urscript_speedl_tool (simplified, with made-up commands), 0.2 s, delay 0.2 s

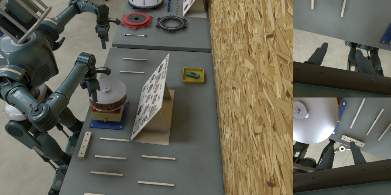R -261 949 1017, 0 100 -1, 49 0 -87, 40. L -254 968 1501, 0 100 0, -10 0 -100, 70. Base. Camera 2019, -1 68 73, 100 1 0

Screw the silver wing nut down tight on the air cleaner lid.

right: speedl(in_tool([0.095, -0.072, 0.000, -0.03, 0.01, -0.39]), a=5)
right: rq_move(184)
left: speedl(in_tool([0.000, 0.000, 0.000, 0.00, 0.00, 0.00]), a=5)
left: rq_move(92)
set_base([0.000, 0.000, 0.00])
